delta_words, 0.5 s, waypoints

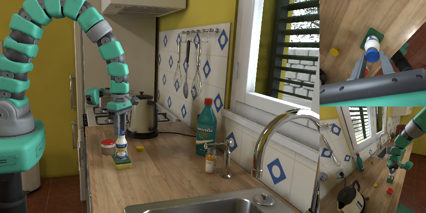R -152 343 1082, 0 100 0, -44 0 -90, 33. Camera 496, 1 22 98, 100 -3 0

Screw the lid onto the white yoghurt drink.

R right 2 down 12 close 33
